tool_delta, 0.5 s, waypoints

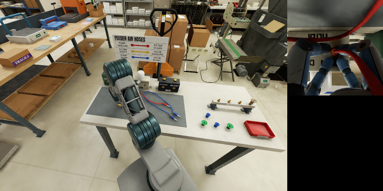R -73 645 744, 17 46 87, -63 -63 45, 24, tips 0 -25 157, 22 0 156, 0 18 155, -18 0 155. Base. Head -27 46. Camera 706, 0 72 69, 100 0 0

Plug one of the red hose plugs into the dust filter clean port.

R495503477505504500524t500495500i508500501m500518504r485500503
